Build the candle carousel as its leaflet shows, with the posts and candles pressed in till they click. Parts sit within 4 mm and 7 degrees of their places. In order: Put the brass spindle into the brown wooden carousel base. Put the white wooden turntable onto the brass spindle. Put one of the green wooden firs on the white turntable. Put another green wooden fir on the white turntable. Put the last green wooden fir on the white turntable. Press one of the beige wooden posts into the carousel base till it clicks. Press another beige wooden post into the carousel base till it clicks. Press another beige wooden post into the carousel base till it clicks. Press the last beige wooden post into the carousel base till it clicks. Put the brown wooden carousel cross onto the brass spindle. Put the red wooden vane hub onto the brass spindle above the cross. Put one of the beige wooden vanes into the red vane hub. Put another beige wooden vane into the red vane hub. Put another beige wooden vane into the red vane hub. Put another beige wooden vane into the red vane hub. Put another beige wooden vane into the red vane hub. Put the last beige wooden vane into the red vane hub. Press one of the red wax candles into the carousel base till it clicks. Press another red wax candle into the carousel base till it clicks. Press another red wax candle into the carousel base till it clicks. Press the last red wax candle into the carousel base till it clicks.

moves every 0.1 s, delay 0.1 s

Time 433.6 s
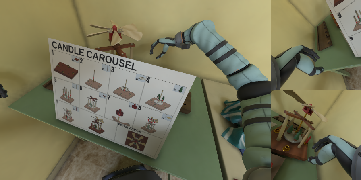C550 R535560361465594505427470561027t513519605i520559606m505559606e607549291 L404566284500600500516500401027t512481604i520441605m505441605e381513192 E486532

R513497476516495491500
R511499475516495491500
R510500474515494491500
R508501476515495491500
R506502478515495491500
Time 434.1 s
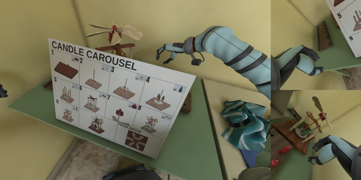C550 R542560348480593531416468544027t513519605i520559606m505559606e620543278 L404566284500600500516500401027t512481604i520441605m505441605e381513192 E486532

R505503479514494491500
R504504481514494490500
R502504483514494490500
R502504485514494490500
R501504487514493491500
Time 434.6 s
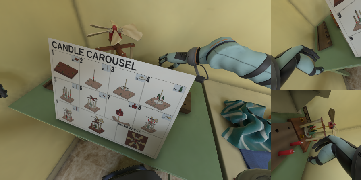C550 R544562339492583555407474526027t513519605i520559606m505559606e627536267 L404566285500600500516500401027t512481604i520441605m505441605e381513192 E486532

R501505487514493491500
R501505488514493491500
R500505489514493491500
R500506490514492491500
R501506491514492492500
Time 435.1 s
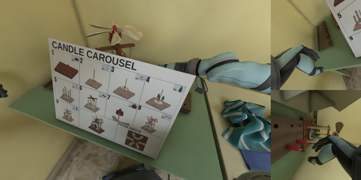C550 R544565334497566575401487507027t513519605i520559606m505559606e629529260 L404566285500600500516500401027t512481604i520441605m505441605e381513192 E486532

R501506492512494494500
R501506493510495495500
R501506495508495496500
R501506496506497497500
hold
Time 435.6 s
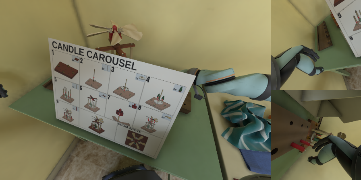C550 R544569332494551586400497495027t513519605i520559606m505559606e629525258 L404566285500600500516500401027t512481604i520441605m505441605e381513192 E486532

hold
R501498498500499500500
hold
R502499498
hold
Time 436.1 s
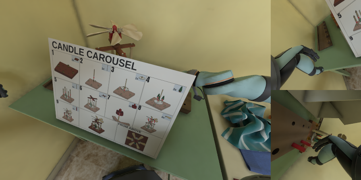C550 R544570332493549587400498493027t513519605i520559606m505559606e629526258 L404566285500600500516500401027t512481604i520441605m505441605e381513192 E486532

hold
R503506498
R504514499500501500500
R504519499
R504521498t500504500i500495500m500496500
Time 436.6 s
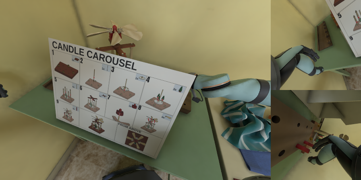C550 R544573332494550587400498494027t513519605i520559606m505559606e629528258 L404566285500600500516500401027t512481604i520441605m505441605e381513192 E486532

R503518497t500506500i500493500m500494500
R502513497t500506500i500493500m500494500
R501506497t500505499i500493499m500494499
Rt500505499i500493499m500494499
Rt500505500i500493500m500495500
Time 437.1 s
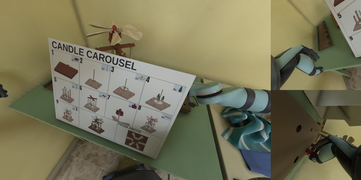C550 R545582331494549587400498494012t513526604i520551606m505551605e631536259 L404566285500600500516500401027t512481604i520441605m505441605e381513192 E486532

Rt500501500i500499500m501500500
Ri500499499m500500499
R502499499t500500499
hold
hold
R501490499
